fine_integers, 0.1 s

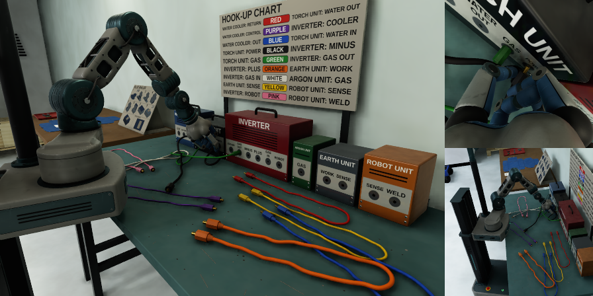R 551 342 54, 57 13 -81, 23 -97 0, 18, tips 0 -16 157, -14 0 124, 0 21 160, 24 0 96. Base. Camera 138 -742 391, 37 88 -28, 92 -39 -2
55084,34245,5443,-29057,-3346,-9421,1795,0,-1610,15746,-1393,0,12449,0,2085,15958,2365,0,9556,0,0,0

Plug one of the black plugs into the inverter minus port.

54902,34136,5433,-29070,-3229,-9510,309,0,-1417,15676,-1517,0,12210,0,989,15441,2341,0,9828,-9,1,0
